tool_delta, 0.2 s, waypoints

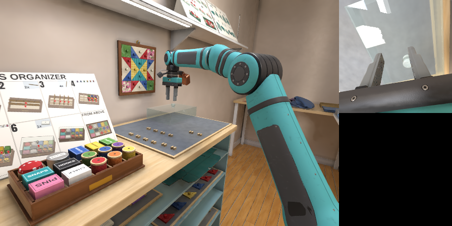R 17 150 1038, 0 100 0, -75 0 66, 44. Camera 1136, 1 22 97, 100 -4 0

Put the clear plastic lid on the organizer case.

R460519508500500494500
